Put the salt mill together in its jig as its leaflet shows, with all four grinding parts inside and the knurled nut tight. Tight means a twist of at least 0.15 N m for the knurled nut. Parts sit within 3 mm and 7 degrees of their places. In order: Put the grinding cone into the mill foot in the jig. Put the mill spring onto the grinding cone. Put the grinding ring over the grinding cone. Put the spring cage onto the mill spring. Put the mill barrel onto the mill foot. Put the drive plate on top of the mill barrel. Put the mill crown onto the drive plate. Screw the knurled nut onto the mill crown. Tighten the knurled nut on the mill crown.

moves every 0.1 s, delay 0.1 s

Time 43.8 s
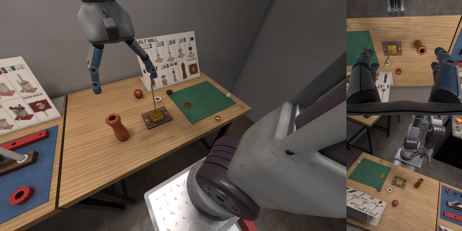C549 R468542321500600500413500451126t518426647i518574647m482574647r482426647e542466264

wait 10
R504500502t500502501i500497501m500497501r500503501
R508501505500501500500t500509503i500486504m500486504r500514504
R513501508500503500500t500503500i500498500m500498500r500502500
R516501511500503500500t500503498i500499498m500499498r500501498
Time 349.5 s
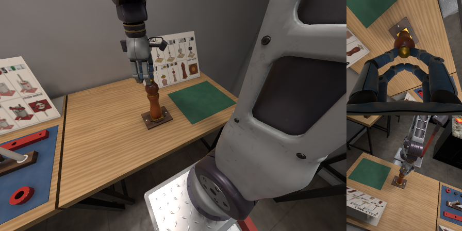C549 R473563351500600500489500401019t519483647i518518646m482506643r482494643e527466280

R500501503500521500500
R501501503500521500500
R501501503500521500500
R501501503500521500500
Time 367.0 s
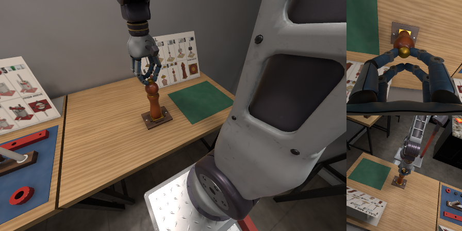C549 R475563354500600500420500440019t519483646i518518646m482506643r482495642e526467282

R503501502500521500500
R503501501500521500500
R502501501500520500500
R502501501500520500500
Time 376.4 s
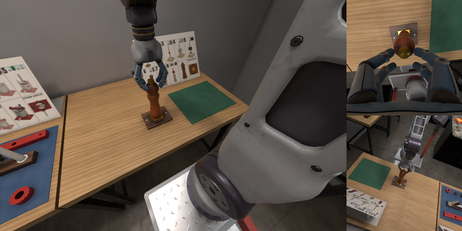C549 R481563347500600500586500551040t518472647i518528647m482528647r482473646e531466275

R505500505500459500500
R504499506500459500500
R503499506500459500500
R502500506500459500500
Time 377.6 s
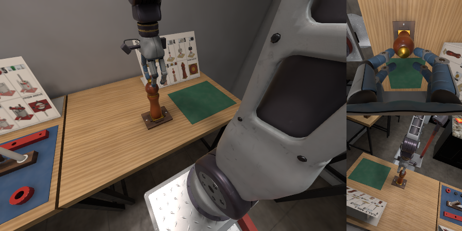C549 R482563354500600500438500578040t518472647i518528647m482528647r482473646e529466279

R495500504500460500500
R494500503500460500500
R494500502500459500500
R493500501500459500500
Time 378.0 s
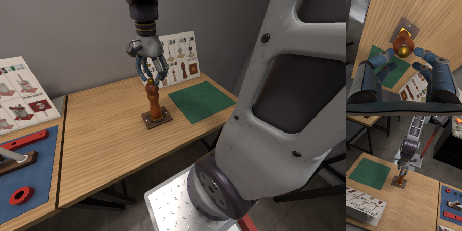C549 R479563355500600500406500533040t518472647i518528647m482528647r482473646e527466281

R493500501500459500500
R493500500500459500500
R494500499500459500500
R494500498500460500500
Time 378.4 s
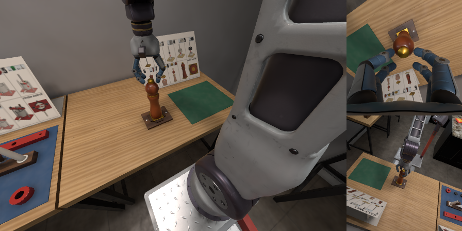C549 R477563355500600500401500483040t518472647i518528647m482528647r482473646e526467282

R495500497500460500500
R495500496500459500500
R495499495500459500500
R496499494500459500500
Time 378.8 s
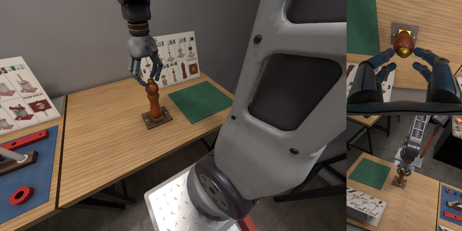C549 R475563354500600500426500433040t518472647i518528647m482528647r482473646e526467282

R497500494500460501500
R498500494500460501500
R498500495500462500500
R499499495500467500500
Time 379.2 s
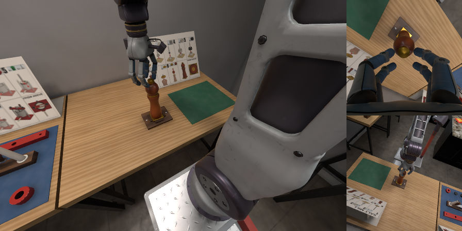C549 R474563352500600500474500404040t518472647i518528647m482528647r482473646e526466281

R500500496500474500500
R501500496500481500500
R500500498500488500500
R500500499500494500500
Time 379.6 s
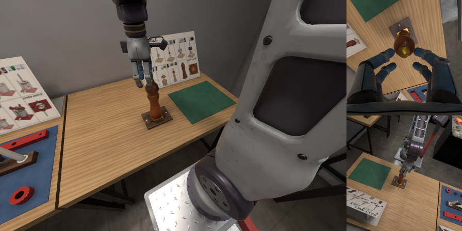C549 R473563350500600500512500401040t518472647i518528647m482528647r482473646e527466280

R500500500
hold
hold
Rt500504500i500496500m500496500r500503500
Rt500507500i500492500m500493500r500507500
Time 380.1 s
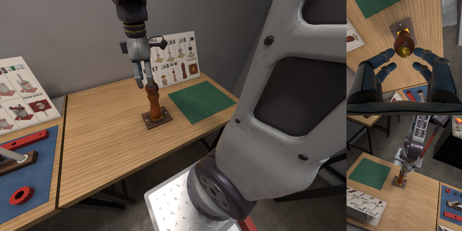C549 R473563350500600500517500402038t518473647i518527647m482527647r482473646e527466280

Rt500510500i500489500m500490500r500510500
Rt500505500i500494500m500494500r500510500
Rt500505500i500494500m500494500r500505500
Rt500503499i500495498m500497499r500502499
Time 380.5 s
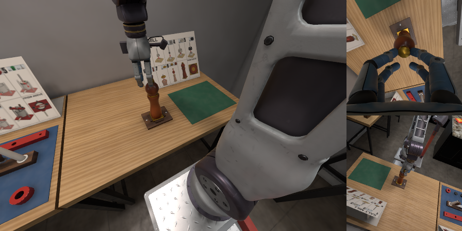C549 R473563350500600500517500402023t518481647i518520647m482518647r482484647e527466280

Rt500508497i500488495m500490496r500508496
Rt500513495i500481492m500484493r500515494
Rt500515494i500479491m500484493r500515493
Rt500516494i500478492r500511496
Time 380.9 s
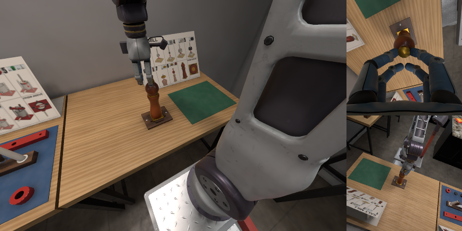C549 R473563350500600500517500401020t518482647i518518647m482506642r482494642e527466280

Ri500478491m500492497r500508497
hold
Rt500515494
R500500500500501500500
R500500500500503500500
R500501500500505500500
R500501501500509500500
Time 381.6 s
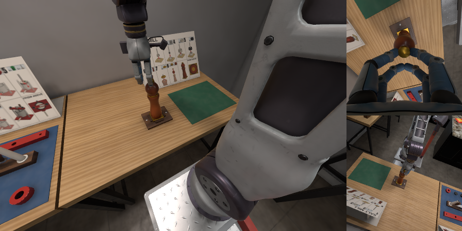C549 R473563350500600500515500401019t518482647i518518647m482506642r482494643e527466280

R500501502500512500500
R500501503500516500500
R500501503500519500500
R500501503500520500500
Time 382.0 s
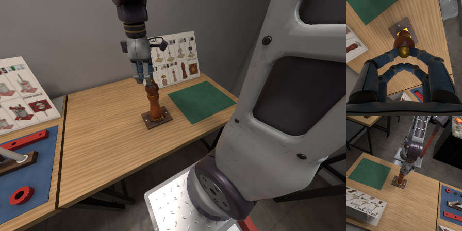C549 R473563351500600500496500400019t518482647i518518647m482506642r482494643e527466280

R501501503500521500500
R501501503500521500500
R501501503500521500500
R501501503500520500500
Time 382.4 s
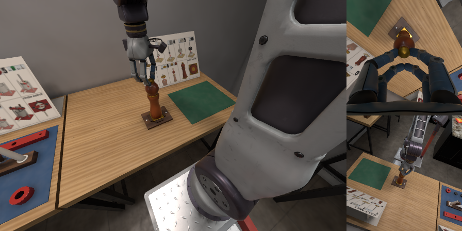C549 R474563352500600500468500405019t518482647i518517646m482506642r482494643e526466281

R501501503500520500500
R501501502500515500500
R501501501500511500500
R500501501500508500500
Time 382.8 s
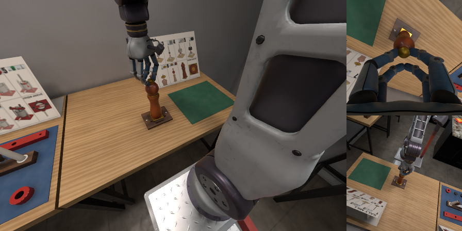C549 R474563353500600500447500415019t518482647i518517646m482506642r482494643e526467282

R500501501500507500500
R500501501500506501500
R500501501500507501500
R500501501500507500500
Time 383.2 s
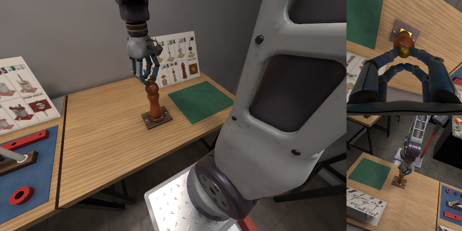C549 R474563353500600500439500421019t518482647i518517646m482506642r482494643e526467282

R500501501500507500500i499480492
R501501501500507500500
R501501500500507500500
R501501500500507500500
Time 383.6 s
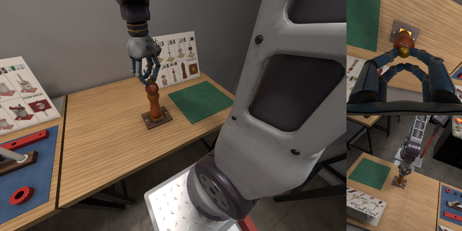C549 R475563354500600500432500427019t518483646i518517646m482506642r482494643e526467282

R501501501500508500500
R501501501500512500500
R501501502500516500500
R502501501500515500500
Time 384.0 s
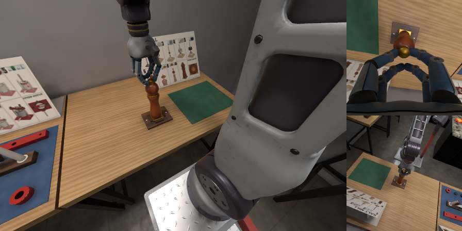C549 R475563354500600500423500437019t518482647i518517646m482506642r482494643e526467282

R501501501500511500500
R501501500500508501500
R501501501500507501500i499480492
R501501500500507500500i499480492
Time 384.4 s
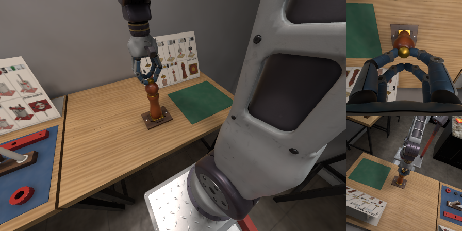C549 R476563355500600500414500449019t518482647i518517646m482506642r482494643e526467282

R500501500500507500500i499480492
R500501500500507500500i499480492
R501501501500507500500i498480492
R501501501500507500500i498480492
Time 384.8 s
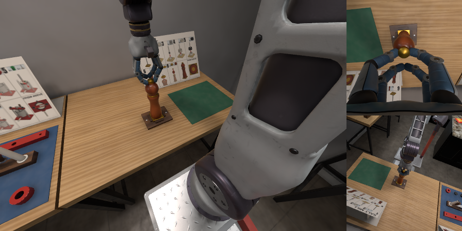C549 R476563355500600500410500456019t518482647i518517646m482506642r482494643e526467282

R501501500501507500500i498480492
R500501500501507500500i498480492
R501501500500508500500i498480492
R502501501500513500500i498480492
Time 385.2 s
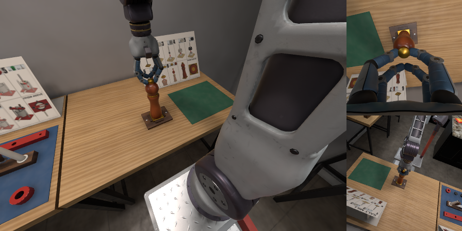C549 R476563355500600500406500465019t518482647i518517646m482506642r482494643e526467282

R500500500500499500500i498480492
Ri498480492
Ri498480492
Ri498480492
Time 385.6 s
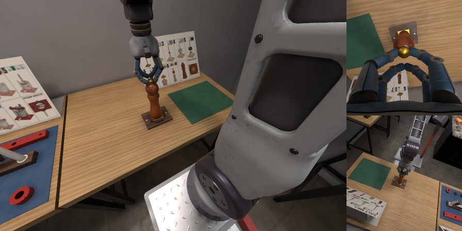C549 R477563355500600500406500466019t518483647i518517646m482506642r482494643e526467282

Ri498480492
Rt501518492i498476490m500489494r500511494
Rt501525488i498467483m500480488r500520488
Rt500526487i498466482m500479487r500521487
Rt500526487i498465482m500478488r500522488
Ri498465482
Ri498465481m500479487
Ri498465482r500522487
Ri498465482
Ri498465482
Ri498465482
Ri498465482
Ri498465482
Ri498465482
R500500500500501500500i498465482
R500500500500502500500i498465482
R500500500500503500500i498465482
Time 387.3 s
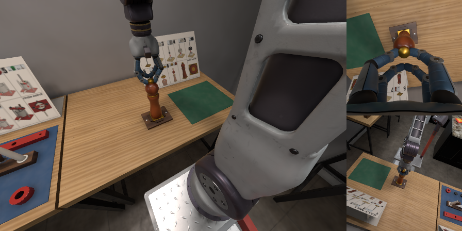C549 R477563355500600500405500467018t518483646i518517646m482505642r482495642e526467282

R500500500500503500500i498465482
R500500500500503500500i498465482
R500500500500503500500i498465482
Ri498465482
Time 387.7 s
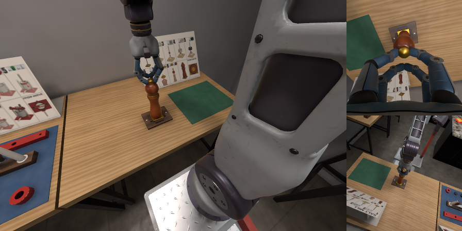C549 R477563355500600500404500471018t518483646i518517646m482505642r482495642e526467282

R500500500500503500500i498465482
R500500500500503500500i498465482
R500500500500503500500i498465482
Ri498465482
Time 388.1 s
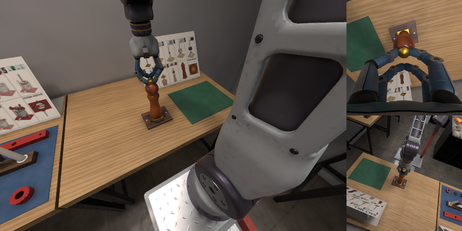C549 R477563355500600500403500474018t518483646i518517646m482505642r482495642e526467282

R500500500t501526487i498465482
R500500500500501500500i498465482
R500500500500502500500i498465482
Ri498465482
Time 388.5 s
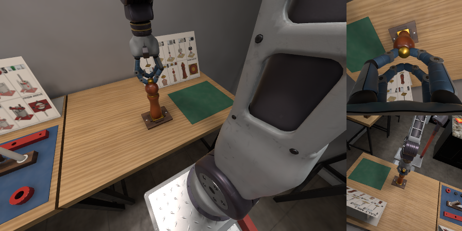C549 R477563355500600500403500475018t518483646i518517646m482505642r482495642e526467282

Ri498465482
R500500500500501500500i498465482
Ri498465482
R500500500500502500500i498465482
Ri498465482
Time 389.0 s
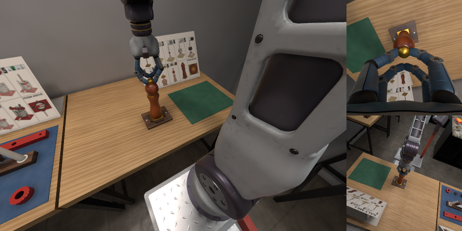C549 R477563355500600500403500476018t518483646i518517646m482505642r482495642e526467282

Ri498465482
R500500500500502500500i498465482
Ri498465482
R501500500500503500500i498465482
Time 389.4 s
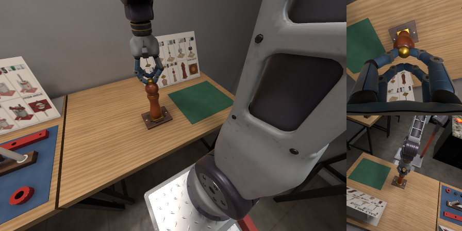C549 R477563355500600500402500478018t518483646i518517646m482505642r482495642e526467282

R501500500500503500500i498465482
R500500500500503500500i498465482
R500500500500503500500i498465482
R500500500500503500500i498465482
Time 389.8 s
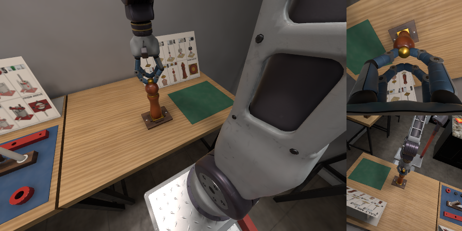C549 R477563355500600500402500481018t518483646i518517646m482505642r482495642e526467282

R500500500500503500500i497465482
R500500500500503500500i497465482
Ri497465482
Ri497465482
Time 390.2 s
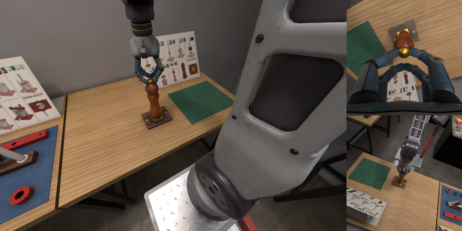C549 R477563355500600500401500484018t518483646i518517646m482505642r482495642e526467282

R500500500500501500500i497465482
R500500500500502500500i497465482
Ri497465482
R500500500500502500500i497465482
R500500500500502500500i497465482
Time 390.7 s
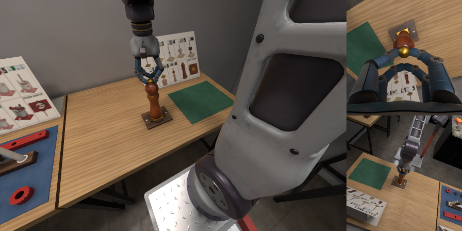C549 R477563355500600500401500486018t518483646i518517646m482505642r482495642e526467282

R500500500500503500500i497465482
R500500500500503500500i497465482
R500500500500503500500i497465482
R500500500500503500500i497465482
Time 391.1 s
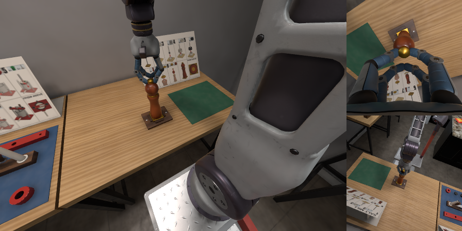C549 R477563355500600500401500488018t518483646i518517646m482505642r482495642e526467282

R501500500500503500500i497465482
R501500500500503500500i497465482
R500500500500503500500i497465482
R500500500500503500500i497465482
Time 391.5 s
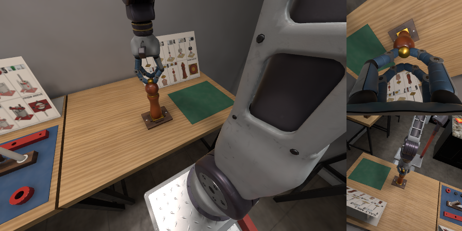C549 R478563355500600500400500492018t518483646i518517647m482505642r482495642e527466282

R500500500500503500500i497465482
R500500500500504500500i497465482
Ri497465482
Ri497465482
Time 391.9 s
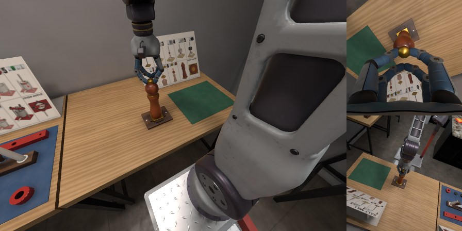C549 R478563355500600500400500495018t518483646i518517646m482505642r482495642e527466282

R500500500500501500500i497465482
R500500500500502500500i497465482
Ri497465482
Ri497465482
